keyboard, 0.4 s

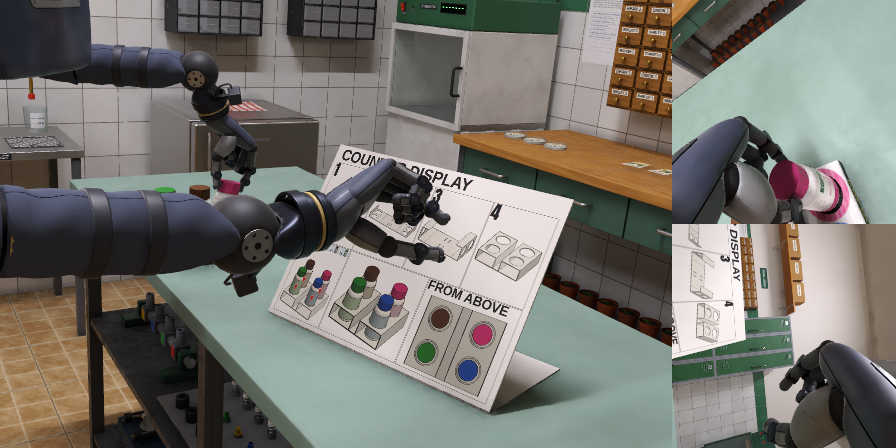R 121 240 790, 94 34 6, 16 -56 81, 20, tips 15 22 124, 15 71 125, 6 43 74, -10 40 66, -21 39 59. L -179 367 1453, -15 98 -13, -75 -20 -63, 23, tips 12 -21 124, 15 -72 125, 6 -45 63, -10 -43 56, -22 -42 51. Base. Camera 510, 2 29 96, 100 -6 0

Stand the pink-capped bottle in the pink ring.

R> x1 L> a13 f4 s11 i6 l7 x15
